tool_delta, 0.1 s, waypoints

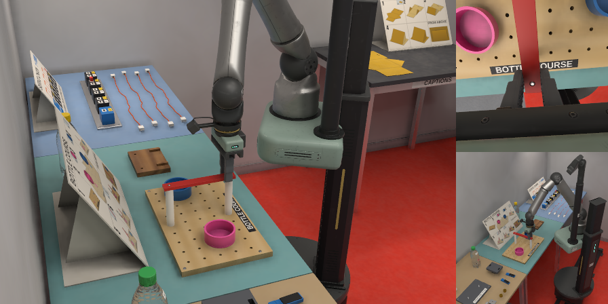R 4 688 1202, 0 100 0, -34 0 94, 21. Base. Camera 1546, 1 46 89, 100 -1 0

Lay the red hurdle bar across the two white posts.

R500500500499499501479 B500500500
